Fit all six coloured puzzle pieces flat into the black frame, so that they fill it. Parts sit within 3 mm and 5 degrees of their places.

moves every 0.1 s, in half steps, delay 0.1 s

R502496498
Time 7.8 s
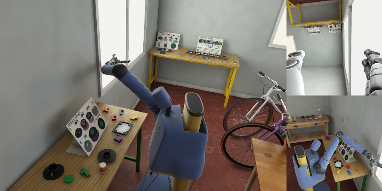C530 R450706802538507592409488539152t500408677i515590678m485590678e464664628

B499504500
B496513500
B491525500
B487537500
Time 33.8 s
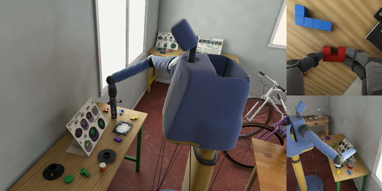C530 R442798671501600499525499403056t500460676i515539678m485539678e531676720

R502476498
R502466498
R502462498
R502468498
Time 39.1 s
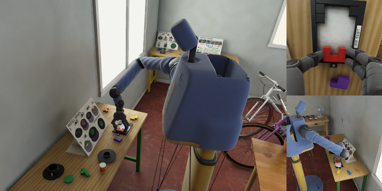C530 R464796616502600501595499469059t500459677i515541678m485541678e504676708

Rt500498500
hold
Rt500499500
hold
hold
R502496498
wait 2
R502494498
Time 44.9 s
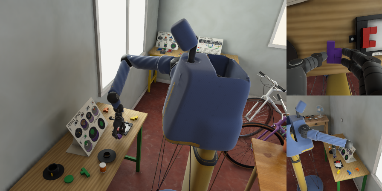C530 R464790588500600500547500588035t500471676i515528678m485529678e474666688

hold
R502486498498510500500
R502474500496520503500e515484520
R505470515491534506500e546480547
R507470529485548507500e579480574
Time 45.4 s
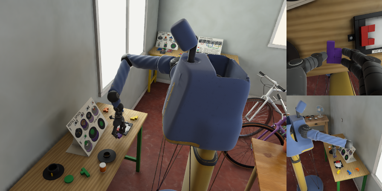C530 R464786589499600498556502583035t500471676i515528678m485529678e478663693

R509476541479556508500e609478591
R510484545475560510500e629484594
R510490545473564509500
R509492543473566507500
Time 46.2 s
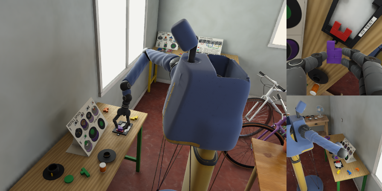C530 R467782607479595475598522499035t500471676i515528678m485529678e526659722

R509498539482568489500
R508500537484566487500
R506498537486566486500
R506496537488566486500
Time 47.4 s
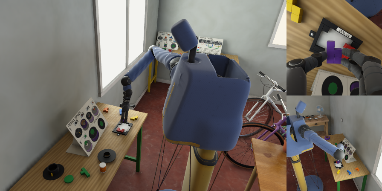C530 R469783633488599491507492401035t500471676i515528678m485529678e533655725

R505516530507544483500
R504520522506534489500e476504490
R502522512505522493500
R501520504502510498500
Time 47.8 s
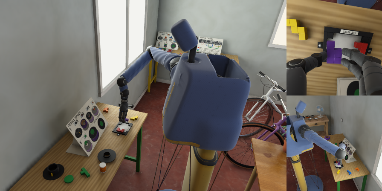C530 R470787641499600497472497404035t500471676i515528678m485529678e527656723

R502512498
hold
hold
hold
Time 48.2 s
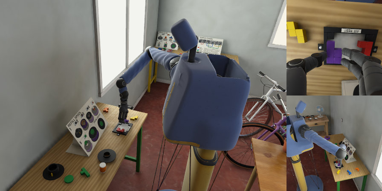C530 R470790641500600498468498405035t500471676i515528678m485529678e526657723

R502502498
R502506498
R502508498
R502508498
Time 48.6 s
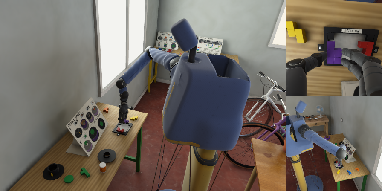C530 R470791641500600498468498405035t500471676i515528678m485529678e526657722

R504508497502500500500
R504508499
R502506498
R500504498500500500500
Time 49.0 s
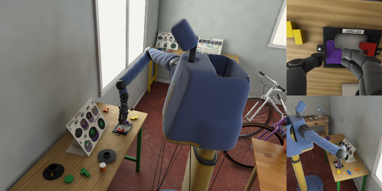C530 R471794641500600499468499405035t500471676i515528678m485529678e525659722

R502504498
R502504498
R502504500
R502504500
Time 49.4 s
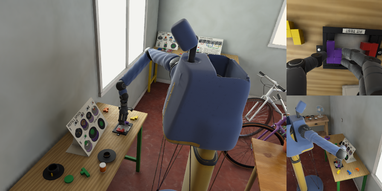C530 R470795641501600499468499405035t500471676i515528678m485529678e524659722

R502502498
R502500498
hold
hold
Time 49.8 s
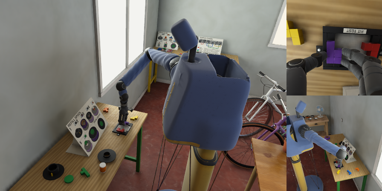C530 R471796641501600499468499405035t500471676i515528678m485529678e524660722

hold
Rt500507499i500494499m500495499
Rt500501500i500499500m500499500
Rt500499500i500502500m500502500
Rt500498500i500503500m500503500
Rt500498500
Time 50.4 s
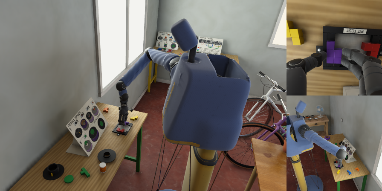C530 R471796641501600499468499405038t500469677i515529678m485530678e524660722

hold
Ri500502500
Rt500499500m500501500
Rt500499500
Rt500499500
R502496498
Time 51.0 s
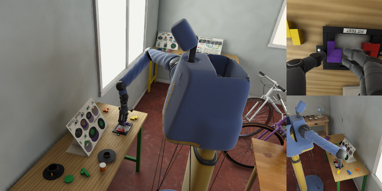C530 R471796641501600499468499405044t500466677i515533678m485533678e524660722

hold
R502496498
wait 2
R502480498
R501460496t500496500i500504500m500504500
R497438484498490502500t500494500i500506500m500506500
R490426467497478507500t500494500
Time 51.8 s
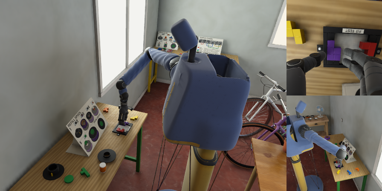C530 R470792641500600498468499405045t500465677i515534678m485533678e525658722

R475440435494466515500e492486499
R461466401490458524500e481500495
R457486386485450531500e491514495
R457496386484446535500e506522501
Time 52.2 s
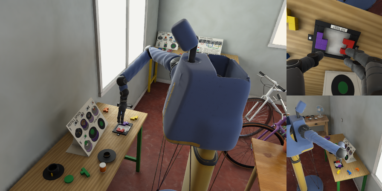C530 R464780625488599491497490401056t500460677i515539678m485538678e522657721

R459498387485442541500e512528498
R462498391487442543500e514532500
R460498391491442544500e503536493
R457500390499442545500
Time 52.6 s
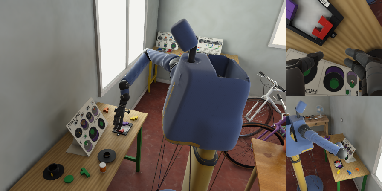C530 R454780600469591472542487410056t500460677i515539678m485538678e519664719

R455500388509440541500
R455500386518440537500
R454498382526440536500e404540437
R456498384532442533500
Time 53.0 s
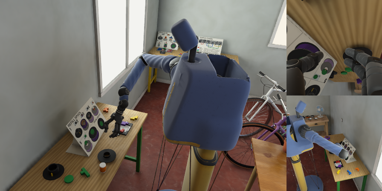C530 R445780579459584464575508434056t500460677i515539678m485538678e508672712

R460496395533450525500e395530418
R466496406533456517500e392516413
R467496414532458509500e384496400
R468496418531462501500e378474389
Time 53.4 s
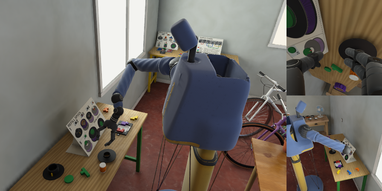C530 R436780556457584467590535473056t500460677i515539678m485538678e483678693

R467496424532464497500e382466378
R467494424533464492500e387458369
R469494422532464487500
R468494420532464483500
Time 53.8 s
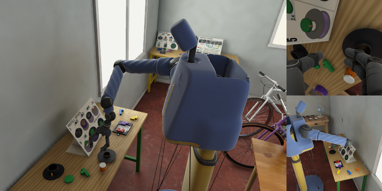C530 R429780540466591475593537508056t500460677i515539678m485538678e458671667

R468496420530464483500
R463494415527464481500
R463496413527464477500
R464502409523464478500
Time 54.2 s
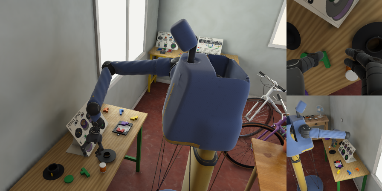C530 R421780522483598488589520541056t500460677i515539678m485539678e441664635

R463508409517466481500
R469520426510474488500e483500387
R481532446505480495500e493508420
R491534473502488498500
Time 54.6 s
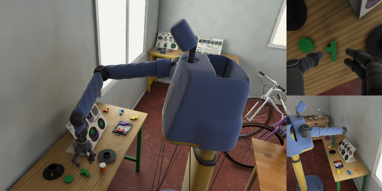C530 R414783504499600499578501563056t500460677i515539678m485539678e434661605

R499528492500494500500
R502516498
hold
hold
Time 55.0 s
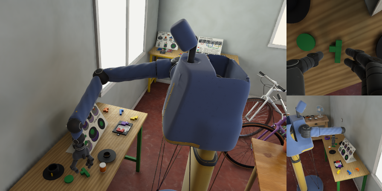C530 R413789501501600500573500568056t500460677i515539678m485539678e434664599

R502508500t500502500i500498500m500498500
R502520500t500503500
R504532499500498500500t500506499i500495499m500495499
R504536499t500501500i500499500m500499500
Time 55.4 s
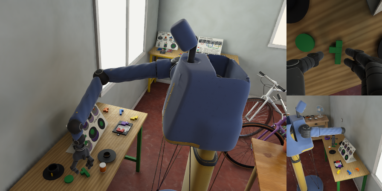C530 R413792501500600500573500568054t500461677i515538678m485537678e434665599

R504530499
R502518500i500501500
hold
Rm500501500
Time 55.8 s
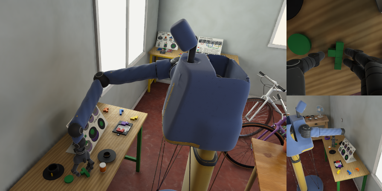C530 R413798501501600500573500569051t500462677i515536678m485536678e435669598

R502498498t500504500i500496500m500496500
Rt500505500i500495500m500495500
Rt500505500i500495500
Rt500505500i500495500m500495500
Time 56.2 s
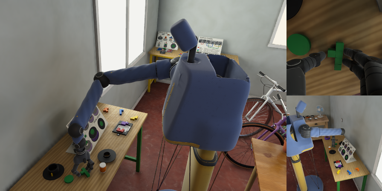C530 R413799501500600500573500569044t500466677i515533678m485533678e435669598

Rt500505500i500495500m500495500
Rt500505500i500495500m500495500
Rt500502500i500498500m500499500
Rt500507497i500495498m500495498
Rt500512496i500491497m500491497
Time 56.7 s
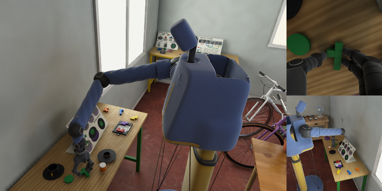C530 R413798501500600500573500569037t500470677i515529678m485529678e435669598

Rt500514495i500490497m500490497
R502496498t500514496i500489497m500490497
R502490498
R502482498
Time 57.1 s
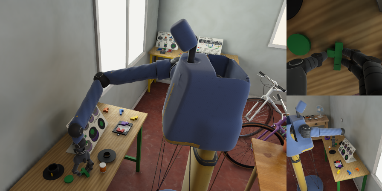C530 R413798501500600500573500569035t500471676i515529678m485529678e435669598

R502472500
R502464500
R502466498
R504474497
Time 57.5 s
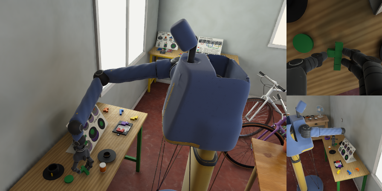C530 R413792501500600500573500569035t500471676i515529678m485529678e434666599

R504486497
hold
hold
hold
R502480500500502502500
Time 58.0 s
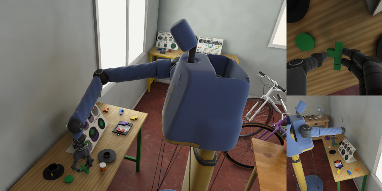C530 R413790501500600500573500569035t500471676i515529678m485529678e434665599

R505462505499504504500
R520454533495508509500
R537456565490514516500e510476606
R546470582485516521500e518474633
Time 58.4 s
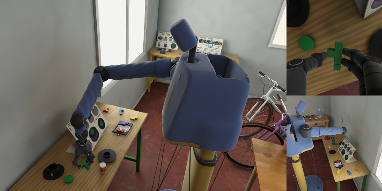C530 R416783506495600497576506565035t500471676i515529678m485529678e434661606

R549486587480516524500e533492647
R546496582478516524500
R543500576477516520500
R540500568475514518500
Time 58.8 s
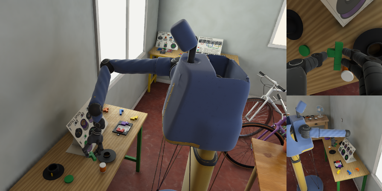C530 R426780527474595482581531550035t500471676i515529678m485529678e443661644

R539500564475514518500
R540500568476516514500
R540502568477516510500e602536639
R540502570475514510500e620534638
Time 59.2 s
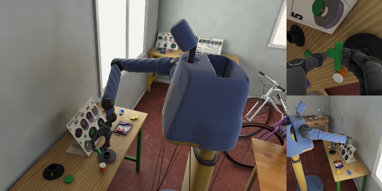C530 R433780539463588471581546536035t500471676i515529678m485529678e456667666

R541500576476516504500e628524637
R547500587476518492500e633508626
R550500595477518484500e633490618
R554500605478522479500e633476608
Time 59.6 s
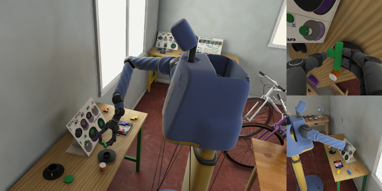C530 R442780558460583462586549516035t500471676i515529678m485529678e481672693

R557498610486524476500e618462590
R557496612497524470500e588450564
R557496608508526464500e551446540
R556498606522528462500e513448520
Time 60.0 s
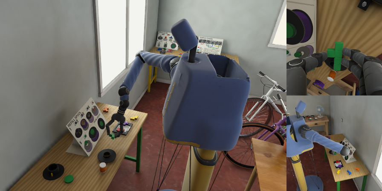C530 R454780582469588463595532496035t500471676i515529678m485529678e505664712

R554498607530528463500e488454502
R555498609535526464500e475456494
R554500607535524466500e475466494
R549504599530520473500e489478498
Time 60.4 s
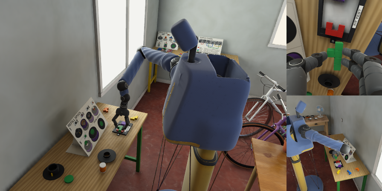C530 R468780610490599488597507478035t500471676i515529678m485529678e506653715

R542514584523516480500e503488504
R532528559516512487500e505502503
R520536537511508492500e502512502
R509532517e500514500
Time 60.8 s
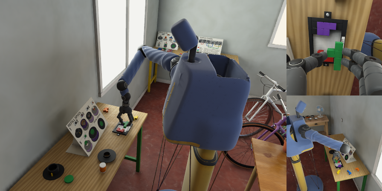C530 R476786624500600499595500469035t500471676i515529678m485529678e508653716

R503522504e498510498
R500510498
hold
hold
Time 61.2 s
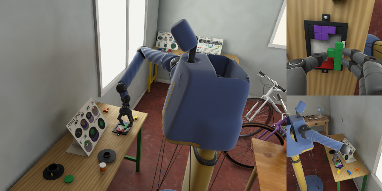C530 R476790625501600501595500469035t500471676i515529678m485529678e507654715

hold
R502498500
R502504498
R500508498
R500506498
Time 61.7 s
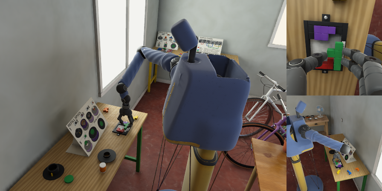C530 R476790625501600501595500469035t500471676i515529678m485529678e507654715

R502504498
R504504497
R502504498
R502504498
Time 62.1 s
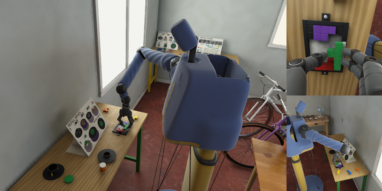C530 R476792625501600501595500469035t500471676i515529678m485529678e506655714

R502506498
R502506498
R502504498498502500500
R502504498
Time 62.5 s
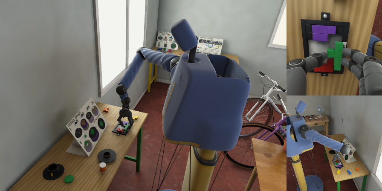C530 R475794625501600501595500469035t500471676i515529678m485529678e506656714

R502504498500500500500
R502504498
R502506498
hold
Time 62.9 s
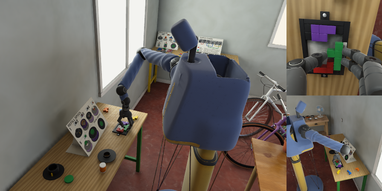C530 R475796625501600500595499469035t500471676i515529678m485529678e506657714

hold
Rt500512496
Rt500506499i500495499m500495499
Rt500499500i500501500m500501500
Rt500498500i500502500m500502500
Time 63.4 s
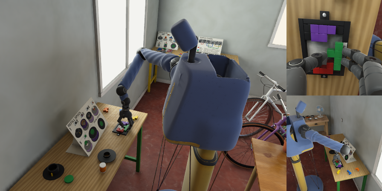C530 R475796625501600500595499469037t500470677i515529678m485529678e506658714

Rt500498500i500503500m500503500
Rt500498500
hold
Rt500498500
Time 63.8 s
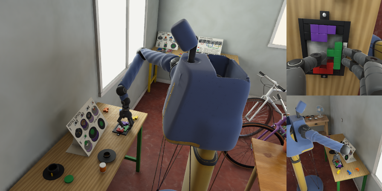C530 R475796625501600500595499469042t500467677i515532678m485532678e506658714

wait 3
R502496498
hold
hold
R502494498i500501500
R502482498
R502464498500504500500t500504500i500496500m500496500
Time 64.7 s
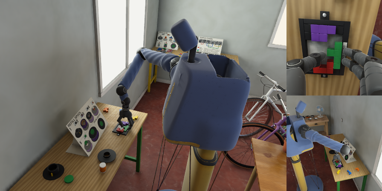C530 R475795625501600500595499469044t500466677i515532678m485532678e506657714

R501444504495520505500i500497500m500498500
R500434514490538512500t500503500i500497500m500498500e584462543
R501448528485544517500t500504499i500497499m500497499e614460550
R496468539481544519500t500508498i500493499m500493499e640474552
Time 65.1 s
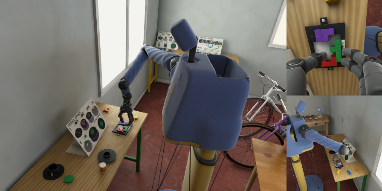C530 R475784627494600495587503451037t500470676i515530678m485530678e516652719

R493482546479546522500t500499500i500499500m500499500e654486545
R492488548476550524500t500497501m500501501e662486538
R492494548474554527500
R492496552474556527500
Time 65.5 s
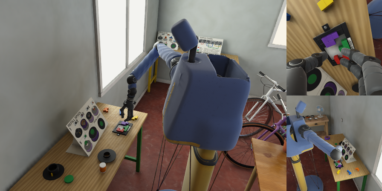C530 R472780637475596485563504422034t500471676i515527678m485528678e545647729

R493496554474560525500
R491496554475562520500
R490498552478562514500
R490500552479564508500
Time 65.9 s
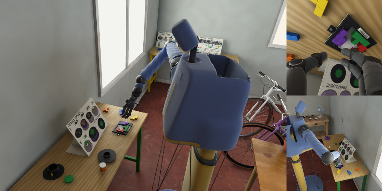C530 R470780648455588485522494403035t500470677i515528678m485528678e569645732

R488500553480566501500
R486498551482564499500
R488496549481564497500
R488496547484562490500
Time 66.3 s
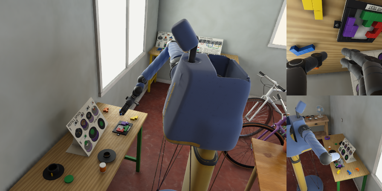C530 R466780660449586495474479406035t500470677i515528678m485528678e575644732

R488496547485558482500
R483498545486556476500
R483498545487556470500
R482498550486556466500e418502495
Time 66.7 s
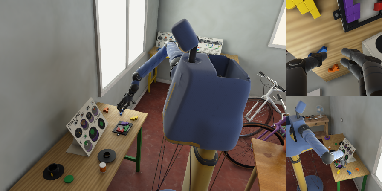C530 R463780671462592504434476429035t500470677i515528678m485528678e569644732

R481498554486556462500e412498492
R481502558485558460500e409500491
R483508554488552465500e419502489
R487518541492542475500
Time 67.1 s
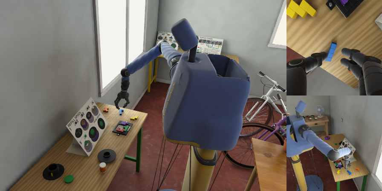C530 R460782683488599503407490465035t500470677i515528678m485528678e553644730

R491526530493534483500
R499528516496522490500
R501522506499510496500
R502512500
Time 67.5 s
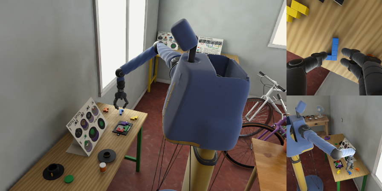C530 R458789689500600499401500487035t500470677i515528678m485528678e543646728

hold
hold
R502508498t500502500i500499500m500498500
R502520498t500503499m500498499
